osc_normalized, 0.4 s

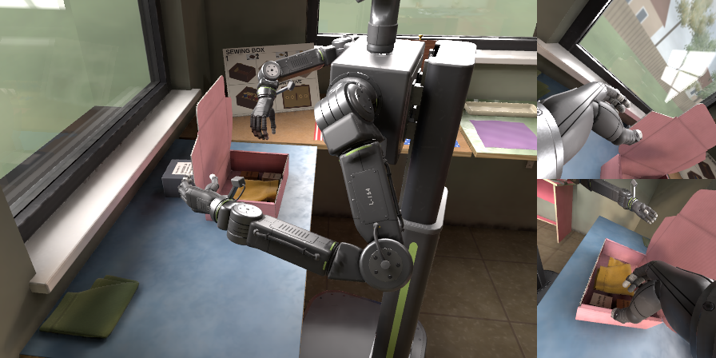R 399 -149 152, -25 8 -97, 8 100 6, 41, tips 13 13 105, 17 66 105, 3 66 105, -11 66 102, -23 68 92. L 389 280 224, 49 -87 -1, -87 -49 0, 42, tips 13 -12 104, 18 -67 106, 4 -67 105, -11 -67 102, -23 -69 92. Base. Camera -118 1001 753, 35 -78 -52, -91 -41 -1

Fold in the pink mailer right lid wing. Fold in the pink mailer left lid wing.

[0.080, -0.129, 0.094, 0.211, 0.209, -0.249, -0.01, 0.000, 0.000, 0.000, 0.000, 0.000, 0.000, 0.000, 0.000, 0.000, 0.000, 0.000, 0.000, 0.000, 0.000, 0.000, 0.000, 0.000, 0.000, 0.000, 0.000, 0.000, -0.06, 0.000, 0.000, 0.000, 0.000, 0.000, 0.000, 0.000, 0.000, 0.000, 0.000, 0.000, 0.000, 0.000, 0.000, 0.000, 0.000, 0.000, 0.000]
